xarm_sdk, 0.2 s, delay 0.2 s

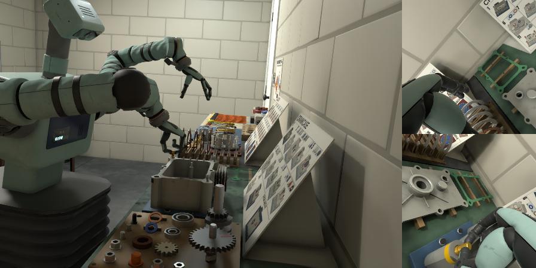R 370 171 965, 0 0 -100, 87 50 0, 1, tips 14 28 90, 16 45 92, 6 38 52. L 353 423 1132, 0 0 -100, -99 -16 0, 81, tips 13 10 103, 18 -89 104, 3 -90 105. Camera 741 -872 1241, -26 95 -18, 96 28 6
right.set_servo_cartesian([370.0, 171.3, 964.8, -179.7, 0.0, 119.9])
right.set_gripper_position(12)
right.move_thumb(14.4, 27.7, 90.1)
right.move_index(15.6, 45.1, 91.9)
right.move_middle(5.5, 37.8, 52.4)
left.set_servo_cartesian([353.1, 423.4, 1131.7, 180.0, -0.1, -81.0])
left.set_gripper_position(850)
left.move_thumb(12.7, 10.3, 103.3)
left.move_index(17.8, -89.0, 104.3)
left.move_middle(3.4, -89.5, 105.2)

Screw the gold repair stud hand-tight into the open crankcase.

right.set_servo_cartesian([368.5, 170.6, 964.1, -180.2, 0.1, 85.0])
right.set_gripper_position(2)
right.move_thumb(16.0, 36.3, 86.2)
right.move_index(17.7, 36.0, 86.6)
right.move_middle(5.5, 37.9, 52.3)
left.set_servo_cartesian([352.3, 423.8, 1131.8, 180.0, -0.1, -81.0])
